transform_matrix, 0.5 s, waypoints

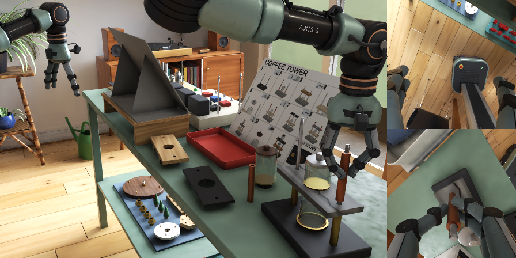R 382 -689 194, 0 0 -100, -50 87 0, 4, tips 0 -12 145, 12 8 146, -12 10 147. L 390 238 194, 0 0 -100, 0 -100 0, 126, tips 0 75 145, 12 -74 147, -12 -74 147. Base. Camera -308 -890 525, 72 59 -36, 63 -77 0
right matrix: -0.867 -0.498 -0.005 0.382 -0.498 0.867 0.000 -0.689 0.004 0.002 -1.000 0.194; gripper: 0.004; thumb: 0.000 -0.012 0.145; index: 0.012 0.008 0.146; middle: -0.012 0.010 0.147
left matrix: 1.000 0.000 -0.002 0.390 0.000 -1.000 0.003 0.238 -0.002 -0.003 -1.000 0.194; gripper: 0.126; thumb: 0.000 0.075 0.145; index: 0.012 -0.074 0.147; middle: -0.012 -0.074 0.147
base: 0.000 0.000 0.000

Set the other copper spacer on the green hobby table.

right matrix: -0.868 -0.497 -0.004 0.383 -0.497 0.868 0.000 -0.687 0.004 0.002 -1.000 0.234; gripper: 0.000; thumb: 0.000 -0.001 0.140; index: 0.012 0.004 0.144; middle: -0.012 0.001 0.143
left matrix: 1.000 0.000 -0.001 0.390 0.000 -1.000 0.001 0.239 -0.001 -0.001 -1.000 0.194
